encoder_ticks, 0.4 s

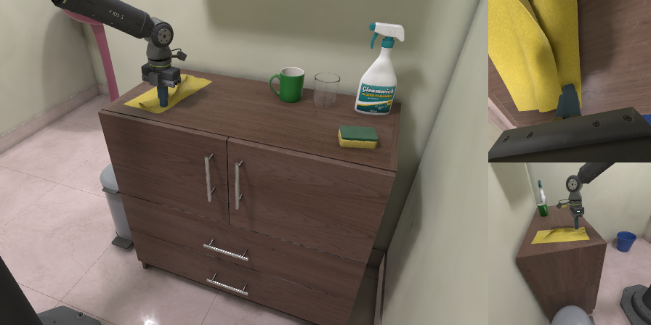R joints 25 54 68 3 60 -27, 604 -263 527, 0 6 -100, 0 -100 -6, 0. Camera -261 -879 1042, 75 29 -59, 36 -93 0
2335,2660,2820,2088,2729,1738,0

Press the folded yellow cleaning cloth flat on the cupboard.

2333,2659,2822,2088,2727,1741,0
